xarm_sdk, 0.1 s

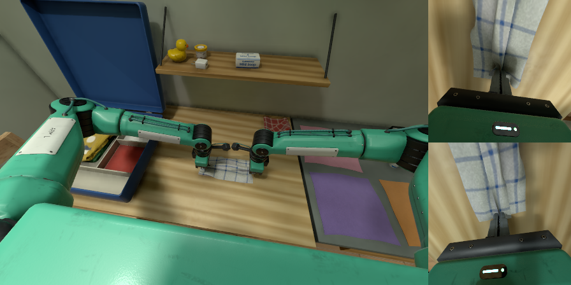R 488 -103 19, 3 0 -100, 100 -1 3, 2. L 483 107 18, 3 -1 -100, -100 0 -3, 2. Base. Head 9 52. Camera 131 11 647, 61 9 -79, 15 -99 0
right.set_servo_cartesian([488.2, -102.5, 19.0, 178.5, -0.2, 89.7])
right.set_gripper_position(15)
left.set_servo_cartesian([482.6, 107.4, 17.7, -178.3, -0.3, -90.0])
left.set_gripper_position(15)
base.move(0.0, 0.0, 0.0)
head.move(8.7, 51.5)

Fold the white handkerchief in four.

right.set_servo_cartesian([488.5, -102.6, 19.2, 179.7, 0.0, 89.7])
right.set_gripper_position(0)
left.set_servo_cartesian([482.8, 108.6, 17.0, -179.9, -0.2, -90.0])
left.set_gripper_position(0)
head.move(8.5, 51.5)
